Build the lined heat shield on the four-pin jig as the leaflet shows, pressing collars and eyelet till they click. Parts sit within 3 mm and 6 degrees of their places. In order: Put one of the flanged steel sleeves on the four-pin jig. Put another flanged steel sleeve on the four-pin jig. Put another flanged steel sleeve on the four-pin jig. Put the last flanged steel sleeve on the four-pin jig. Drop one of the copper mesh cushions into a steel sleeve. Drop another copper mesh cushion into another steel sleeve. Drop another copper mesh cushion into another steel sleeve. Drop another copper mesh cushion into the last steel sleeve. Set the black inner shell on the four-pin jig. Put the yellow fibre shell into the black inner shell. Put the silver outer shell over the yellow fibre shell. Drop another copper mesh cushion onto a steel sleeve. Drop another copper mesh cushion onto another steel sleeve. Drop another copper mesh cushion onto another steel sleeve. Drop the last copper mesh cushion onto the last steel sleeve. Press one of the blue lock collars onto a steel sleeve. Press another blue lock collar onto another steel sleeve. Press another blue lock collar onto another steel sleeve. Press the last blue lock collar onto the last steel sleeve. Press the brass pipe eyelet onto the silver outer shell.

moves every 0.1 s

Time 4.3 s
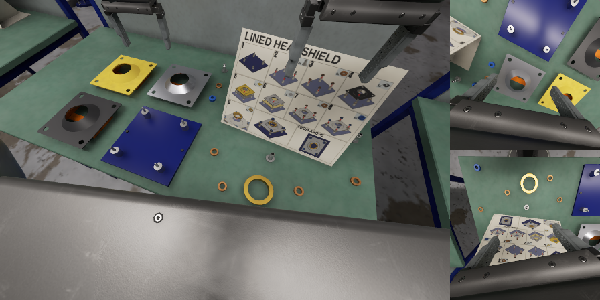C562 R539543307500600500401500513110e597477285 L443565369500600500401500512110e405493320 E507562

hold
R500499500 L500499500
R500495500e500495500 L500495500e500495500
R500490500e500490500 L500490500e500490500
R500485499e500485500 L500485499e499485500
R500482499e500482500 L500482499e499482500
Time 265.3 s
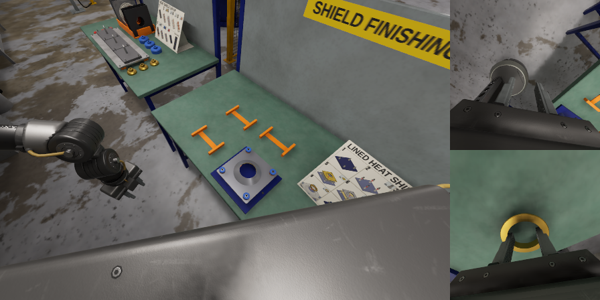C558 R579688246484599494533500406044e646583266 L415647298500600500543500590042e361551290 E490558

R489464523
R483471536
R479481546
R477487551
R477489552
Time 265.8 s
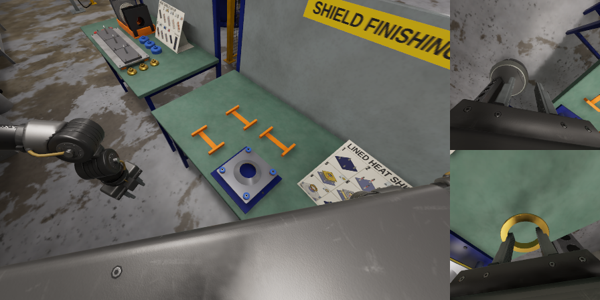C558 R571673264483598495533500406044e643580279 L415647298500600500543500590042e361551290 E490558

R477488549
R475487548
R472486548
R470487547e466497550
R467486546
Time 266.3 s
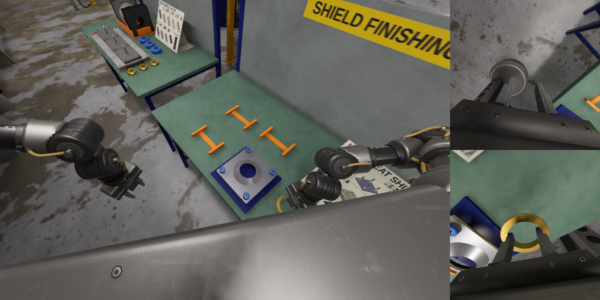C558 R558667288483598494533500406044e628582304 L415647298500600500543500590042e361551290 E490558

R466487544
R465489543
R465491542
R464494541
R463496541
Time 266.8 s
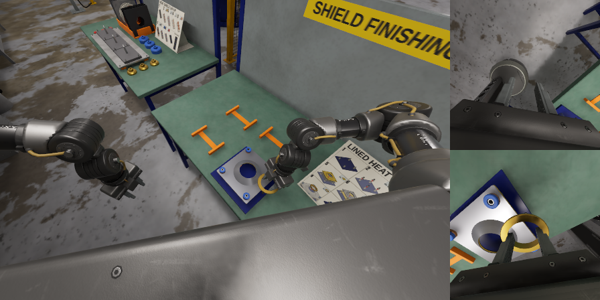C558 R541662311484599494533500406044e610579322 L415647298500600500543500590042e361551290 E490558

R462499541
R464500539e465496520
R471501531e472496515
R480500521
R490500510
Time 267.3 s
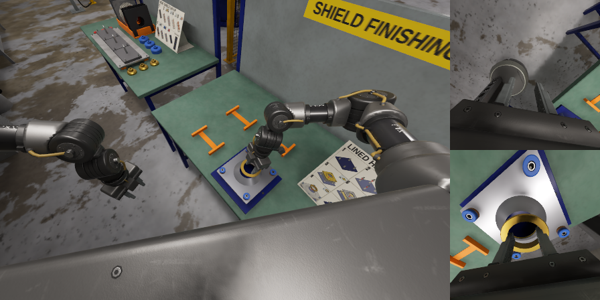C558 R525663328484599494533499406044e594579330 L415647298500600500543500590042e361551290 E490558

R497499504
hold
hold
hold
hold
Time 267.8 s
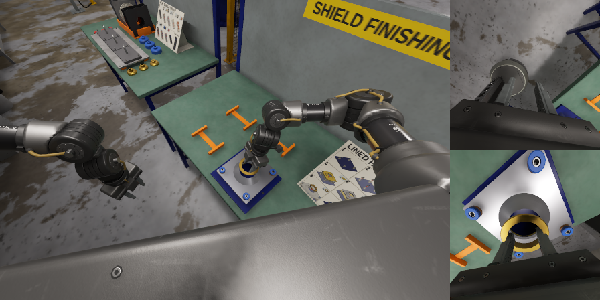C558 R524663329484599494533500406044e593579331 L415647298500600500543500590042e361551290 E490558

hold
hold
hold
hold
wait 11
R500506499
